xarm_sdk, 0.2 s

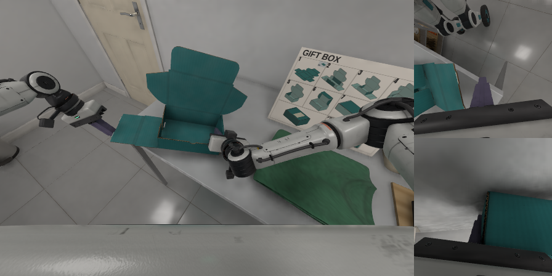R 513 -49 28, 82 15 -55, -1 97 25, 8. L 481 365 31, 0 -36 -93, -1 93 -36, 0. Base. Head 0 54. Camera 143 0 495, 58 0 -81, 0 -100 0
right.set_servo_cartesian([512.9, -49.1, 28.5, 155.1, 53.0, 160.3])
right.set_gripper_position(55)
left.set_servo_cartesian([480.8, 365.5, 30.8, -159.2, -0.4, -179.4])
left.set_gripper_position(0)
base.move(0.0, 0.0, 0.0)
head.move(0.1, 54.3)

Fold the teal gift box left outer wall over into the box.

right.set_servo_cartesian([513.7, -49.0, 28.6, 154.8, 52.9, 159.9])
right.set_gripper_position(0)
left.set_servo_cartesian([481.7, 344.3, 27.9, -149.7, 0.0, -179.5])
base.move(0.0, 0.1, 0.0)
head.move(-0.1, 54.3)
